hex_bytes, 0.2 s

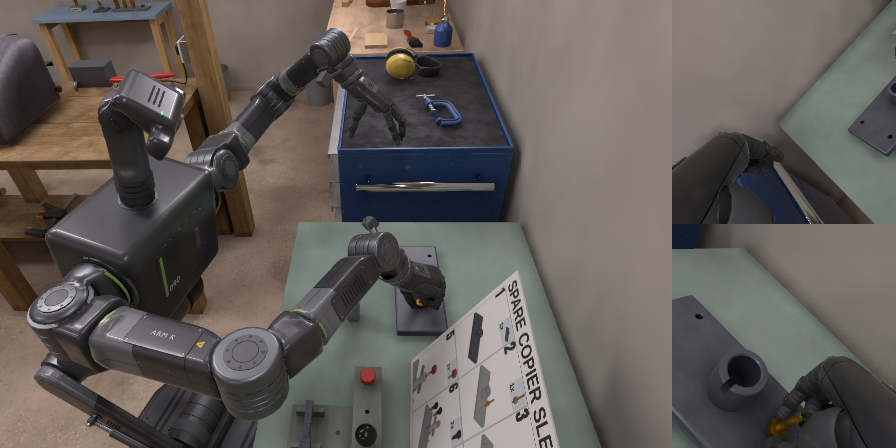R 136 763 655, 1 100 6, 98 -2 19, 7, tips 15 32 124, 16 62 125, 7 45 70, -10 42 61, -22 41 55. L 61 558 996, 0 100 0, -95 0 31, 96, tips 15 12 123, 21 -106 124, 4 -106 125, -13 -107 122, -28 -104 102. Base. Camera 1617, -4 64 77, 100 6 0

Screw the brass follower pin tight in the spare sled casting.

800800800800800800E067F477581D7EA883819800800800800800800800800800800800800800800800000800800800800800800800800800800800800800800800800800800
